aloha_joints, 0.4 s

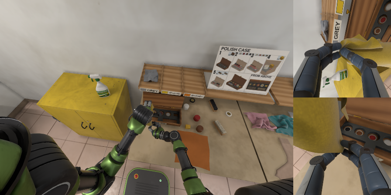R joints -16 -10 85 70 -57 20, 488 21 937, 72 44 -53, 52 -85 0, 0, tips 0 -5 146, 12 5 148, -12 4 148. L joints -30 -5 128 -8 -102 30, 518 56 1171, 88 0 -47, -46 -8 -88, 0, tips 0 5 143, 12 -10 145, -12 -9 145. Torso joints 814. Base. Camera 106 10 1811, 59 9 -80, 14 -99 0
[-0.527, -0.080, 2.238, -0.146, -1.786, 0.518, 0.00, 0.000, 0.005, 0.143, 0.012, -0.010, 0.145, -0.012, -0.009, 0.145, -0.288, -0.173, 1.487, 1.228, -0.989, 0.344, 0.00, 0.000, -0.005, 0.146, 0.012, 0.005, 0.148, -0.012, 0.004, 0.148, 0.814, 0.000, 0.000, 0.000]

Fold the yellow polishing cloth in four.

[-0.462, -0.097, 2.208, -0.121, -1.734, 0.469, 0.00, 0.000, 0.003, 0.142, 0.012, -0.009, 0.144, -0.012, -0.008, 0.144, -0.269, -0.265, 1.743, 1.048, -1.021, 0.620, 0.00, 0.000, 0.006, 0.141, 0.012, -0.004, 0.144, -0.012, -0.006, 0.144, 0.814, 0.000, 0.000, 0.000]
